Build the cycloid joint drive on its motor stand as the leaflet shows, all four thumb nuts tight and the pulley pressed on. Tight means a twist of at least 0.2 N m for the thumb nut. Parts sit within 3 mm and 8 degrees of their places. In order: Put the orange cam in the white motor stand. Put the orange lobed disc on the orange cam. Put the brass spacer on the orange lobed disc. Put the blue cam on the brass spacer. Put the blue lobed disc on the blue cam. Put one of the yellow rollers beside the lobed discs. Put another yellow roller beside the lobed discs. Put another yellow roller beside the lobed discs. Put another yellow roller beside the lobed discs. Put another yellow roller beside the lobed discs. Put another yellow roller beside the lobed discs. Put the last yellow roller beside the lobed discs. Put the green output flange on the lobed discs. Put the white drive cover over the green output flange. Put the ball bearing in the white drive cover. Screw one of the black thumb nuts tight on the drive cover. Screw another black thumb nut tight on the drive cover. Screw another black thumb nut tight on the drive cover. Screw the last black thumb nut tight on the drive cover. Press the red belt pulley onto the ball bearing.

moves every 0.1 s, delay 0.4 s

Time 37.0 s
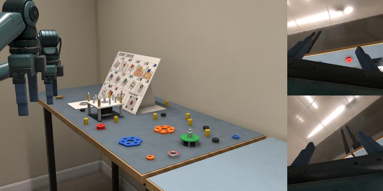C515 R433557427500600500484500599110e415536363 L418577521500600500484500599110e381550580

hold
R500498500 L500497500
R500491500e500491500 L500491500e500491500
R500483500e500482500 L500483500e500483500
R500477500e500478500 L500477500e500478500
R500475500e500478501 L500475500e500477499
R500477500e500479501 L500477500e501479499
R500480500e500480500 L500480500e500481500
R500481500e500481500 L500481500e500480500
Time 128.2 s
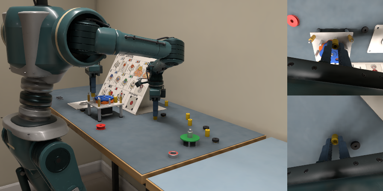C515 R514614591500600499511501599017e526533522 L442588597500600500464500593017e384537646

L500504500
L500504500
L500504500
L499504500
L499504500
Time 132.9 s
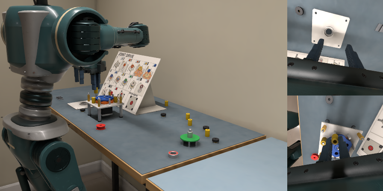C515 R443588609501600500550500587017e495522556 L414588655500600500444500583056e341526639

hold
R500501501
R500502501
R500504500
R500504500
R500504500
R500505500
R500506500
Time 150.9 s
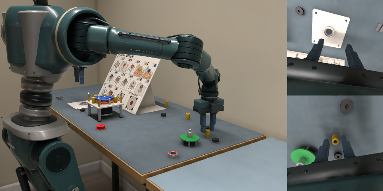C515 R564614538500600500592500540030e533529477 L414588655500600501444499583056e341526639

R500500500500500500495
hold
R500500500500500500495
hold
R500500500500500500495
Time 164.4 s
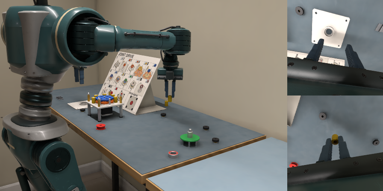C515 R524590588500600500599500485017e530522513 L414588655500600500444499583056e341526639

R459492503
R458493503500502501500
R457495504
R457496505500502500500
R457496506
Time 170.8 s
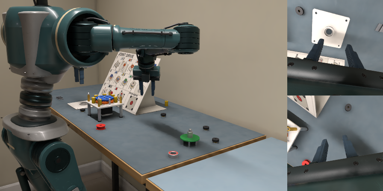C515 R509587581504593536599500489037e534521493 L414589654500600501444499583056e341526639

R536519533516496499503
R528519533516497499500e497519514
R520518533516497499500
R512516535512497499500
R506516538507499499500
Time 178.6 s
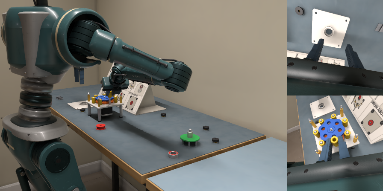C515 R461589592469562572592500540017e528551496 L414589654500600501444499583056e341526639

R500501500
hold
hold
hold
hold
hold
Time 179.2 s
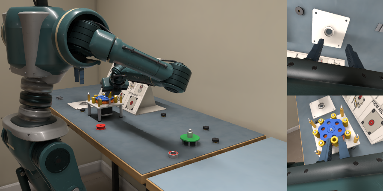C515 R461590592468562572592500540017e527552496 L414589654500600501444499583056e341526639

R500502500
R500504500
R500504500
R500504500
R500505500
R500504500
R500504500
R500504500
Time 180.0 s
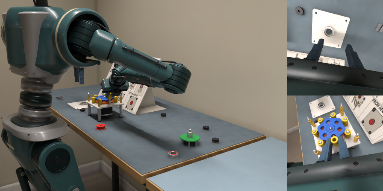C515 R461592593468562572592500540017e527553496 L414589654500600501444499583056e341526639

R500504500
R500504500
R500504500
R500504500
R500504499
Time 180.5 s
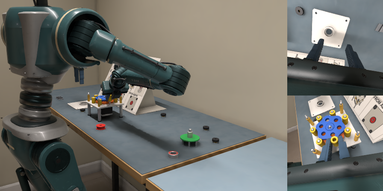C515 R461594593469562572592500540017e526554495 L414589654500600501444499583056e341526639

R500504499
hold
R500501500
hold
hold
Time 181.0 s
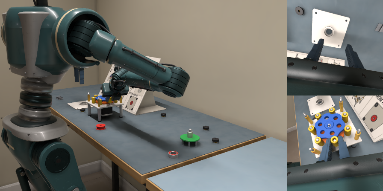C515 R461596592468562572592500540017e526555495 L414589654500600501444499583056e341526639

R500500500500500500514
R500500500500500500508
hold
hold
hold
hold
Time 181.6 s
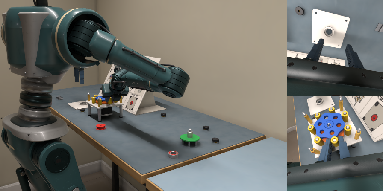C515 R461596592468562572592500540026e526555495 L414589654500600501444499583056e341526639

R501494496
R503487492500500500504
R509483486498499498500
R515483480495499497505
R522487478490498495500
R529492477487497493500e513459490
R536496477485497492500
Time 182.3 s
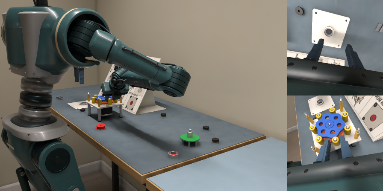C515 R462593590469563571591500540029e528551492 L414589654500600501444499583056e341526639

R539499476485497492503
R538501474486496492500
R536502472486495492500
R534502472486494492500
R534504472487494492500e499485487
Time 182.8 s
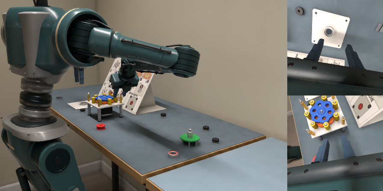C515 R477587578475579555590498544034e533533484 L414589654500600500444499583056e341526639

R535507471487494492500
R535509469487494492503
R534510468487494492500
R534511468487494492500
R533512468487494492500
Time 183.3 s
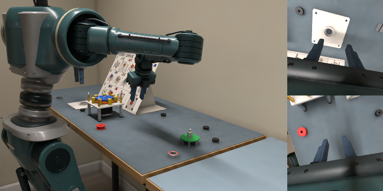C515 R497589562483593531584497554034e533524475 L414588655500600501444499583056e341525639

R531512470489494492500
R522510477492496494500
R514507485494498496500
R507504493
hold
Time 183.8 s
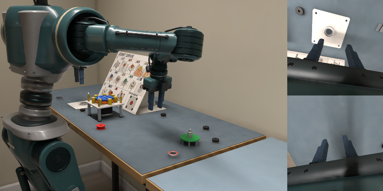C515 R515595545495600507577499564037e532523468 L414589654500600501444499583056e341525639

R500500500500500500500
R499500501
R501500500
R507500495
R515500489
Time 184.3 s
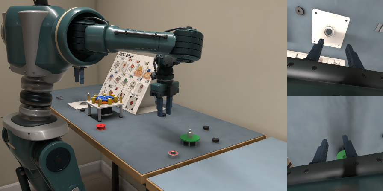C515 R521597539500600500575500567037e532523467 L414588654500600501444499583056e341525639

R527501479
R536504471
R536507469
R532510470500500500503
R525518476
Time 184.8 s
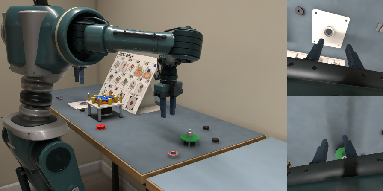C515 R528597534500600500575500567037e530523462 L414589655500600500444499583056e341525639

R518526482499500500496
R510526490
R503519498e503501505
R500510501
hold
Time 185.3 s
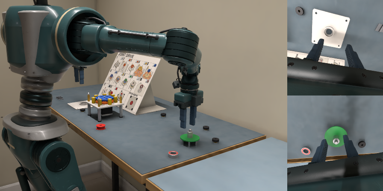C515 R544606520500600500575501567040e526524452 L414588654500600501444499583056e341525639

hold
hold
hold
hold
R499500500500500500495
hold
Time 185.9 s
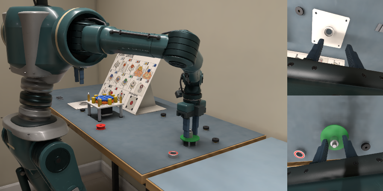C515 R544611519500600499575501567036e526525454 L414588654500600501444499583056e341526639

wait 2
R500500499500500500492
hold
R500500500500500500492
hold
R500500501500500500492
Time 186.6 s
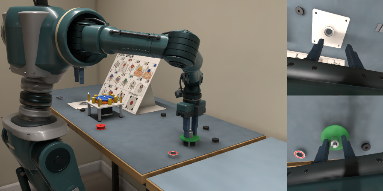C515 R544611519500600499575501567027e526525454 L414589654500600501444499583056e341526639

hold
R500500500500500500492
hold
hold
R499493500
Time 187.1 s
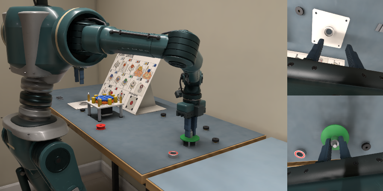C515 R544611519500600499575501567019e526525454 L414589654500600501444499583056e341526639

R498485500
R496476502501501499500
R493470505501502499500
R486471510500502500500
R479476516499503501500
R473480522500503501500
